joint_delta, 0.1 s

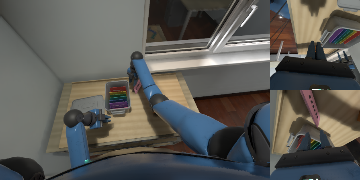R joints -13 39 64 10 -107 -119, 614 -59 159, -12 15 -98, -71 -70 -2, 34. L joints 3 -18 142 30 -109 -78, 334 122 201, 21 -46 -86, 98 7 19, 9. Torso joints 742. Base. Camera 100 -9 854, 54 -7 -84, -13 -99 0

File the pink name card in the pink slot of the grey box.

R517545398474538379500 L500501499500499500501 B500500500
